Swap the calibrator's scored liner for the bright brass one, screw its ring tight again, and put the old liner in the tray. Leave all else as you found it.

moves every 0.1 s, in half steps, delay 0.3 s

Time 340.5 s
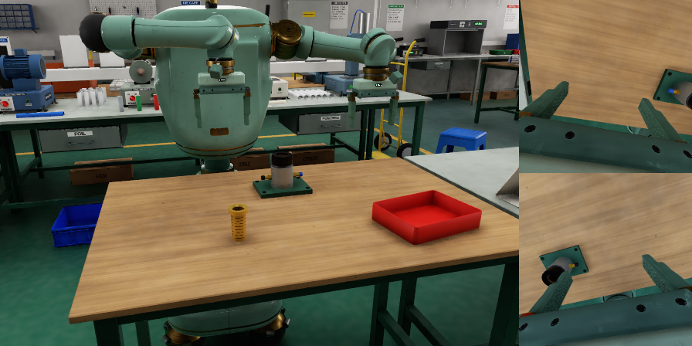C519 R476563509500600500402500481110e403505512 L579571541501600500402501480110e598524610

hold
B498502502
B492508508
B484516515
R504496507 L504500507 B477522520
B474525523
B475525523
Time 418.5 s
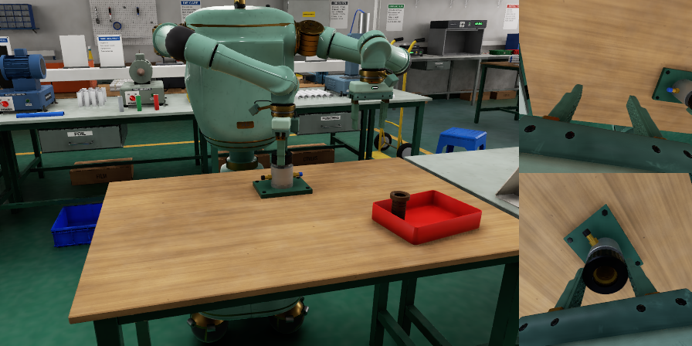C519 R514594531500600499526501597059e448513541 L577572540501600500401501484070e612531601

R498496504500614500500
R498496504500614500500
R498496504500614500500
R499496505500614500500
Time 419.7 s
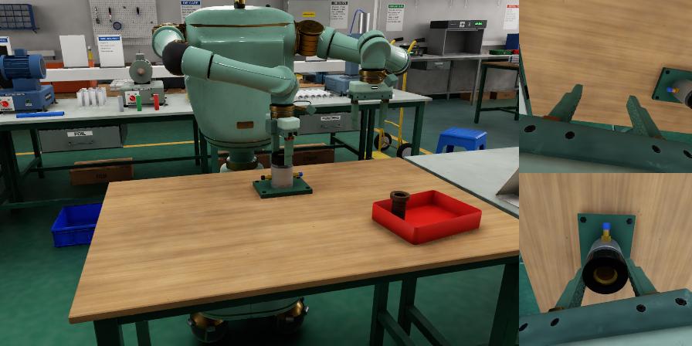C519 R515594531499600501538501407059e445522540 L576572540501600500401501484070e612531601

hold
hold
R501498502500500500515
R501498502500500500513
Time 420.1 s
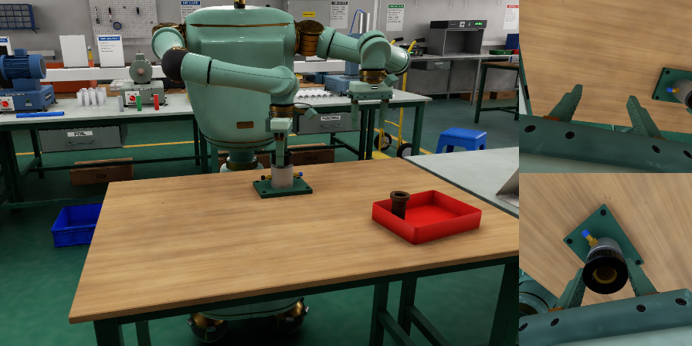C519 R515594531500600501480501402059e444526541 L576572540501600500401501484070e612531601

hold
R499498503
hold
R498500501500470500500
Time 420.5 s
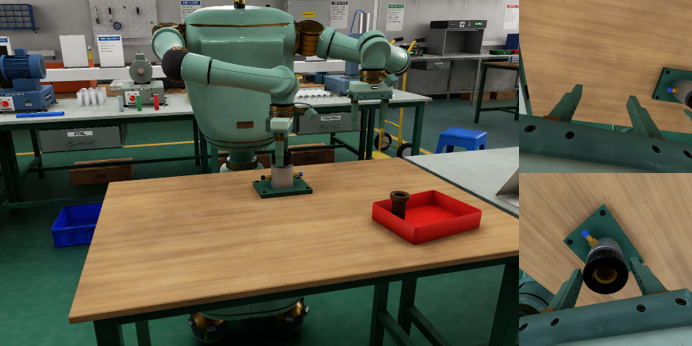C519 R515594531500600501479501402072e444526541 L576572540501600500401501484070e612531601

R500500500500426500500
R500498500500396500500
R500498500499386498500
R498498501499386498500
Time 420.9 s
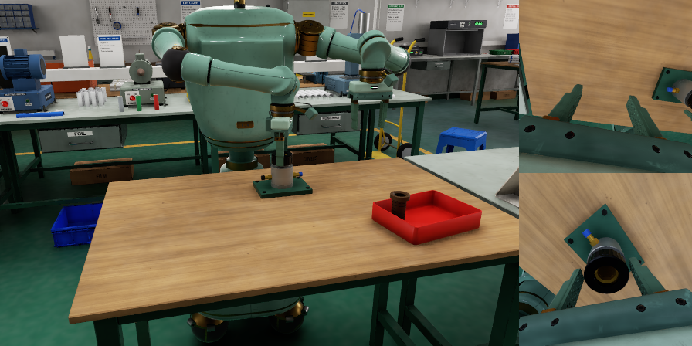C519 R515594531500600501487501401072e444525541 L576572540501600500401501484070e612531601

R498500501500386500500
R499498503500386500500
R499498503500386500500
R498498501500386500500
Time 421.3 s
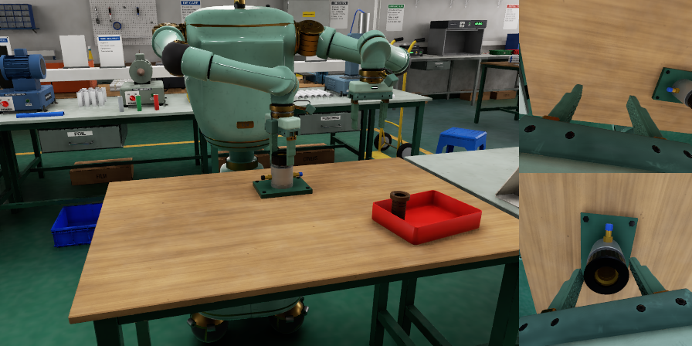C519 R515594532500600500561500420072e445521540 L576572540501600500401501484070e612531601

R498498501500386500500
R500498500500386500500
R501498502500386500500
R501500502500386500500
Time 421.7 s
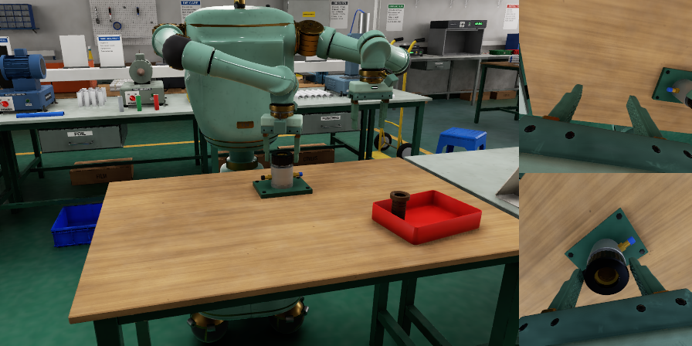C519 R514594532499600500600501491072e446517540 L576572540501600500401501484070e612531601

R500498500500386500500
R500498500500386500500
R500498500500386500500
R500498500500386500500
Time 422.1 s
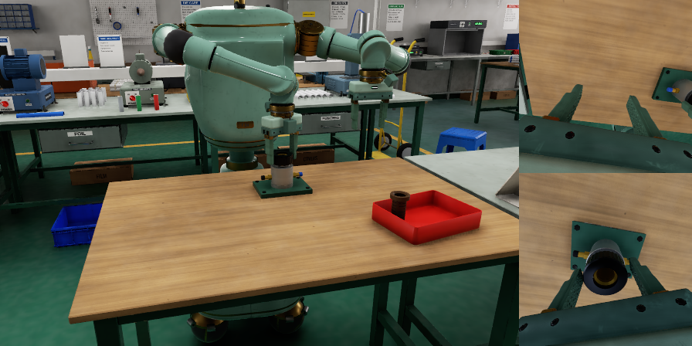C519 R514594532499600500574501567072e447514540 L576572540501600500401501484070e612531601

R499498503500386500500
R499500503500386500500
R498500501500386500500
R500498500502386499500
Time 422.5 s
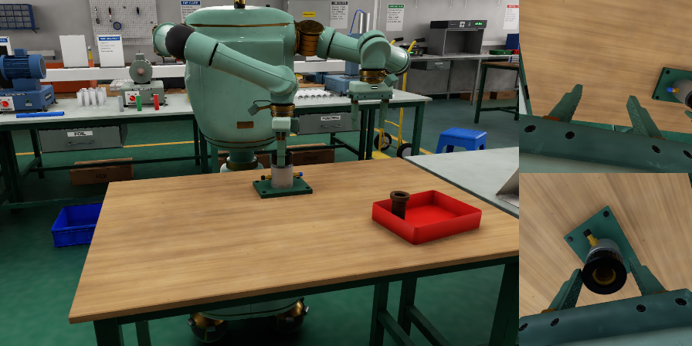C519 R514594532500600499501501600072e448511541 L576572540501600500401501484070e612531601

R500498500502386499500
R499498498500386500500
R500498500500386500500
R500500500500386500500
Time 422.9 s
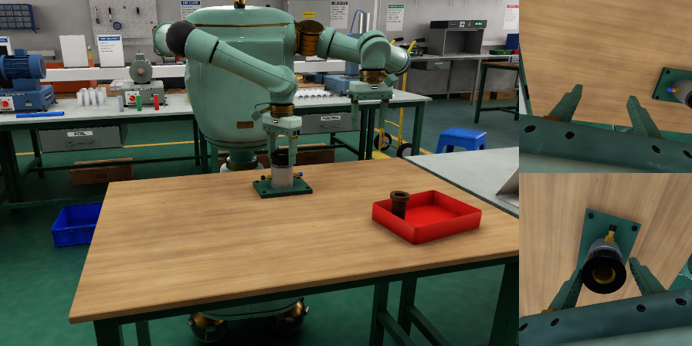C519 R514594531501600499434501575072e448509541 L576572540501600500401501484070e612531601

R498500501500386500500
R498500501500386500500
R501498502500386500500
R501500502500414500500
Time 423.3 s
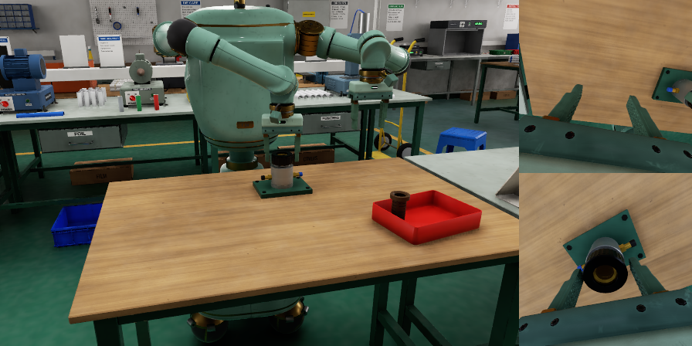C519 R514594531501600500400501502072e449508541 L576572540501600500401501484070e612531601

R500500500500458500500
hold
hold
R499498503498502501476
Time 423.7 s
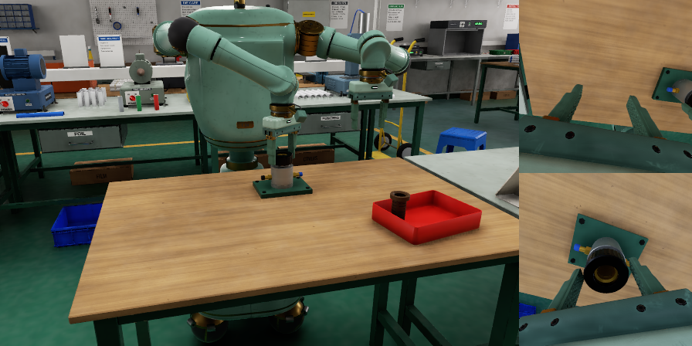C519 R515594531500600501433501426072e450507542 L576572540501600500401501484070e612531601

hold
hold
hold
hold
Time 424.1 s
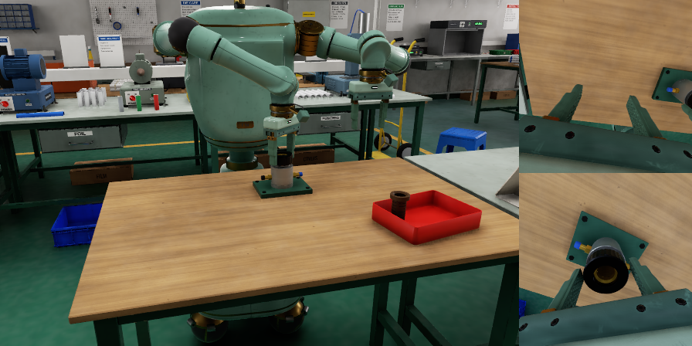C519 R515594531500600501437501423072e450507542 L576572540501600500401501484070e612531601

hold
hold
R501498502502528499500
R501498502502572499500
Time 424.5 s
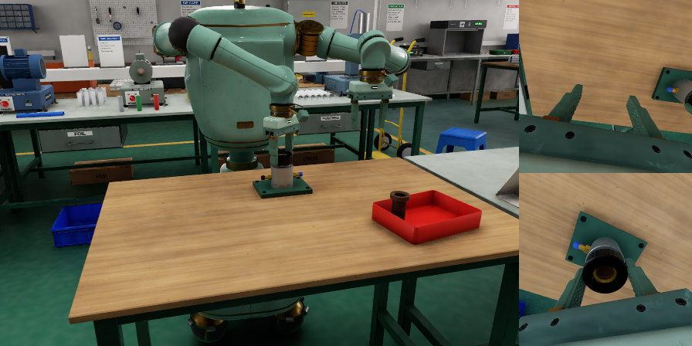C519 R514594531500600500436500423059e450507542 L576572540501600500401501484070e612531601

R500498500500604500500
R500500500499614498500
R500500500499614498500
R500500500499614498500
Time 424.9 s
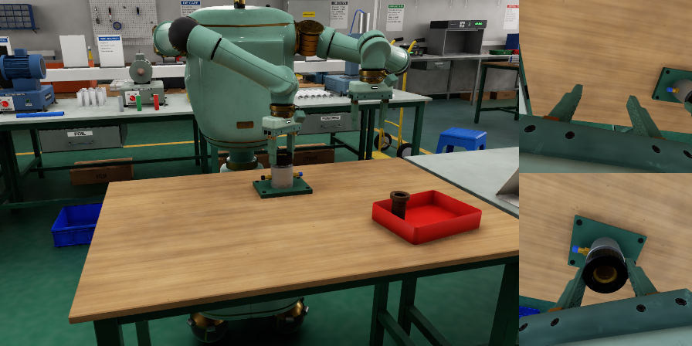C519 R514594531500600500426500433059e450507542 L576572540501600500401501484070e612531601

R498500501499614498500
R498498501499614498500
R498500501499616498500
R498500501499614498500e491514496
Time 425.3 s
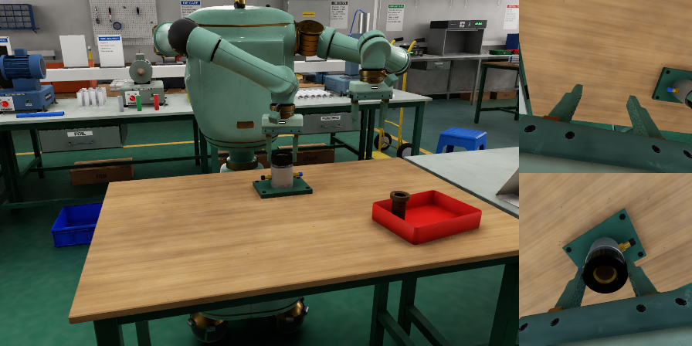C519 R514594531500600500402500518059e450508541 L576572540501600500401501484070e612531601

R497500502499614498500e489516497
R497500502499614498500
R497498502499614498500
R495500503500616500500
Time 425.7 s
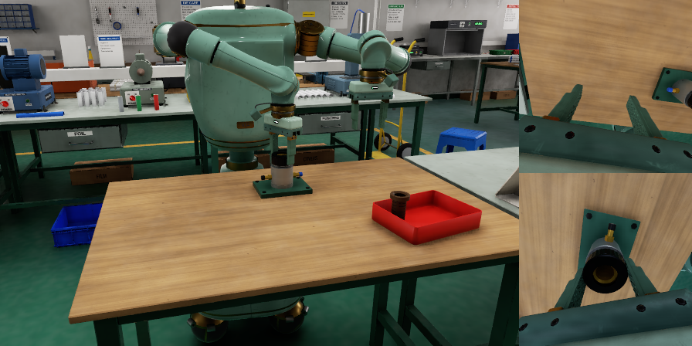C519 R514594531500600500438500579059e449510541 L577572540501600500401501484070e612531601

R495500503500616500500
R496500505500614500500
R496498505500614500500
R496498505500614500500
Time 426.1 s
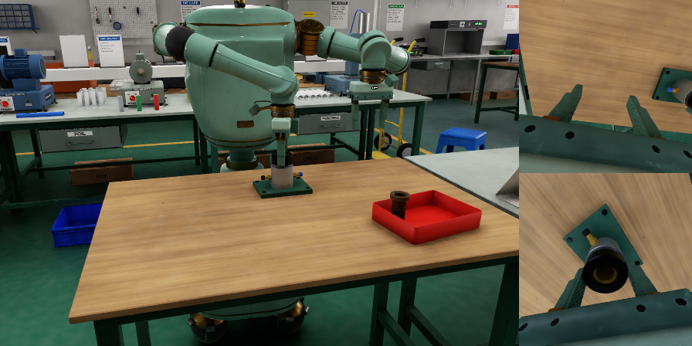C519 R515594531500600500516500599059e447513541 L577572540501600500401501484070e612530601

R497498506500614500500
R497498506501614502500
R497498506501614502500
R499498505500614500500
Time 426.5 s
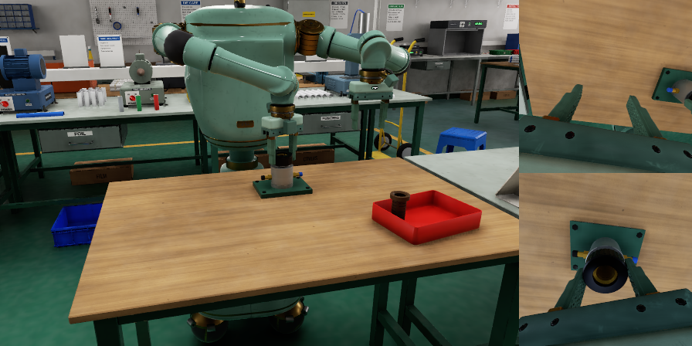C519 R515594531500600499589500546059e446515540 L576572540501600500401501484070e612530601

R500498507500614500500
R500498507502614499500
R501500506502614499500
R501500506502614499500
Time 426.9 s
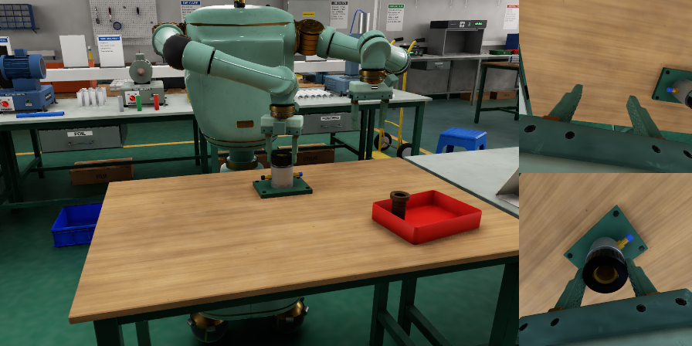C519 R515594531499600499594500465059e446518540 L576572540501600500401501484070e612530601

R503498505502614499500
R503498505502612499500
R502498503502584499500
R504498502502540499500
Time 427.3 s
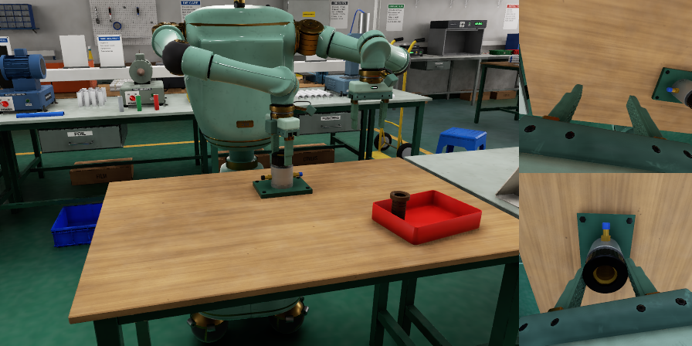C519 R515594531499600500538500407059e445522541 L576572540501600500401501484070e612530601

hold
R504498502
R500500500500500500500
hold
